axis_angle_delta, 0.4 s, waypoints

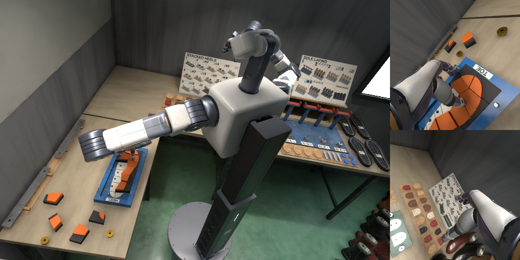R 538 -317 447, 0 0 -100, 100 0 0, 96, tips 15 -12 123, 21 106 124, 4 106 125, -13 107 122, -28 104 102. L 353 393 54, 2 3 -100, -81 -59 -4, 76, tips 15 1 125, 24 -91 126, 6 -90 126, -10 -40 65, -21 -38 57. Camera -471 631 1066, 57 -46 -68, -50 -85 16

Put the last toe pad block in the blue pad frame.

right position: 0.0 0.0 0.0
left position: 1.7 0.2 2.8; rotation: 0.37 -0.63 -0.68 0.7; gripper: 8.9; thumb: 0.0 0.5 -0.1; index: 0.0 -0.8 0.0; middle: 0.0 -0.8 0.0; ring: 0.0 0.0 0.2; little: 0.0 0.0 0.1
